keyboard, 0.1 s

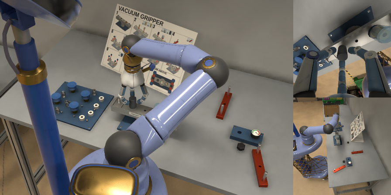R -43 1010 1074, 0 100 0, 12 0 -99, 36, tips 0 -26 147, 22 13 146, -22 13 147. Base. Camera 1145, 1 68 73, 100 -1 0

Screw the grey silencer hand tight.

-
